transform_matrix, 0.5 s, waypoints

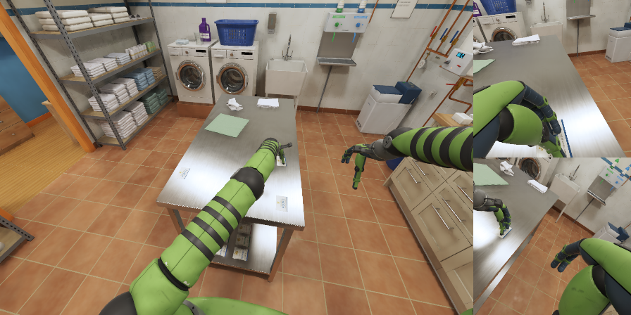R 619 -319 237, 0 0 -100, 100 0 0, 118, tips 15 -28 141, 23 110 144, 6 110 144. L 896 -99 19, 11 -41 -91, -98 -18 -4, 26, tips 14 -21 147, 23 -61 143, 6 -62 144. Camera 56 14 750, 73 14 -66, 19 -98 0
right matrix: -0.001 1.000 -0.002 0.619 1.000 0.001 0.001 -0.319 0.001 -0.002 -1.000 0.237; gripper: 0.118; thumb: 0.015 -0.028 0.141; index: 0.023 0.110 0.144; middle: 0.006 0.110 0.144
left matrix: 0.141 -0.983 0.113 0.896 -0.896 -0.176 -0.408 -0.099 0.421 -0.044 -0.906 0.019; gripper: 0.026; thumb: 0.014 -0.021 0.147; index: 0.023 -0.061 0.143; middle: 0.006 -0.062 0.144

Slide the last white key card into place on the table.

right matrix: -0.001 1.000 -0.001 0.619 1.000 0.001 0.000 -0.319 0.000 -0.001 -1.000 0.237
left matrix: 0.134 -0.985 0.106 0.873 -0.902 -0.166 -0.399 -0.032 0.411 -0.042 -0.911 0.059; gripper: 0.025; thumb: 0.015 -0.021 0.146; middle: 0.006 -0.061 0.144
